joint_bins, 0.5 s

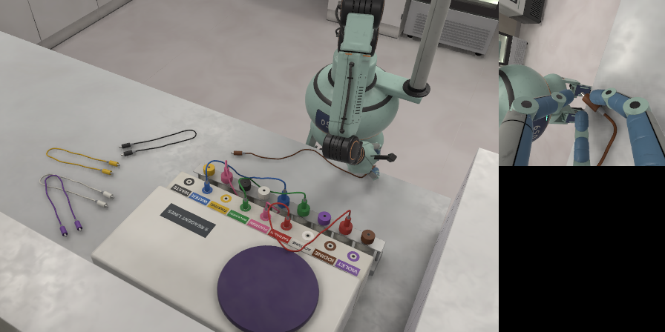R joints -17 39 104 24 73 19, 290 200 36, -69 22 -70, 66 -21 -72, 24, tips 0 -20 147, 17 10 147, -18 10 146. Torso joints 298. Base. Camera 1360 392 1027, -62 -35 -70, -50 86 1

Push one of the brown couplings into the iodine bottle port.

126 134 124 124 127 124 44 128 128 128 128 128 128 128 128 128 128 128 128 128
